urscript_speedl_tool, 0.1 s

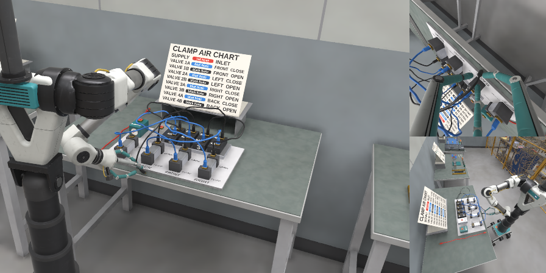R -230 912 1367, 59 57 57, -81 36 47, 27, tips 0 -20 200, 17 10 199, -18 10 200. Base. Camera 1803, 2 48 87, 100 -5 0

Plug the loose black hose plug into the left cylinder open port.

speedl(in_tool([0.000, 0.000, 0.000, 0.00, 0.00, 0.00]), a=5)
rq_move(216)
set_thumb([0.000, 0.000, 0.000])
set_index([0.000, 0.000, 0.000])
set_middle([0.000, 0.000, 0.000])
set_base([0.000, 0.000, 0.00])
